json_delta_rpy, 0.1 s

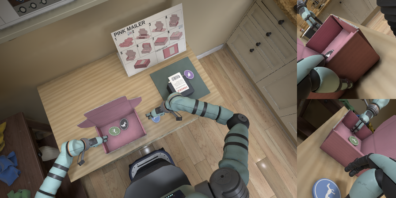R 408 -173 931, 0 0 -100, 22 97 0, 68, tips 13 -1 105, 18 80 106, 3 80 105. L 418 169 887, 0 -2 -100, -2 100 -2, 5, tips 12 -46 103, 17 -63 105, 4 -65 105. Base. Camera 262 -54 1940, 24 -12 -96, -45 -89 0

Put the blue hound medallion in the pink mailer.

{"right": {"position": {"x": -0.1, "y": -0.5, "z": -8.2}, "grip": 0.89}, "left": {"grip": 0.00}}
